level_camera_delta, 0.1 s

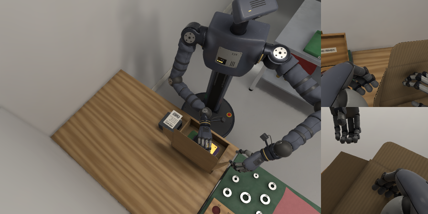R 197 1186 308, -10 58 -81, -6 -82 -57, 67, tips 15 6 125, 21 88 126, 4 87 126, -12 88 121, -27 89 109. L 320 1089 251, -50 77 38, 60 -1 80, 46, tips 15 -15 124, 21 -77 125, 4 -76 125, -13 -78 122, -27 -79 109. Base. Camera 1386, -4 89 44, 100 5 0

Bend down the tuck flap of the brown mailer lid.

R500500500500500500501t500500500i500501500m500501500r500500500l500500500 L492473490493500490494t500493499i500503500m500501500r500500500l500500500
